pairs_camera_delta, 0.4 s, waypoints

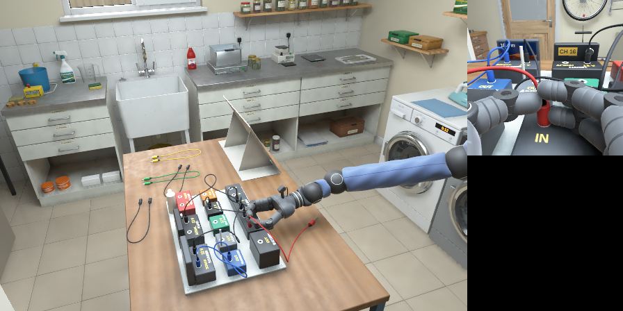R 52 225 1192, -91 33 -25, -37 -37 85, 0, tips 0 -15 159, 15 1 159, -15 14 161. Base. Camera 871, -3 -87 -50

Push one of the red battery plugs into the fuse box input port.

position x=+1 y=+1 z=+1 rotation rx=+0.3 ry=-0.1 rz=-0.1 grip=+9 thumb thumb_x=+0 thumb_y=-5 thumb_z=-2 index index_x=+0 index_y=+14 index_z=+0 middle middle_x=+0 middle_y=+4 middle_z=-2 | base forward=+0 left=+0 turn_left=+0.0
